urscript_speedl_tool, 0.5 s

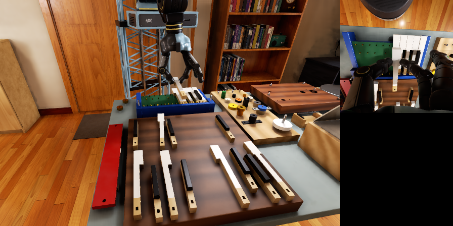R 31 253 709, 8 100 3, 98 -8 17, 17, tips 0 -22 175, 30 94 176, 0 18 178, -30 94 176. Camera 337, 1 51 86, 100 -1 0

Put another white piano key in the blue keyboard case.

speedl(in_tool([0.047, -0.038, 0.042, 0.00, 0.00, 0.00]), a=5)
rq_move(251)
set_thumb([0.000, 0.000, 0.000])
set_index([0.000, 0.000, 0.000])
set_middle([0.000, 0.000, 0.000])
set_ring([0.000, 0.000, 0.000])
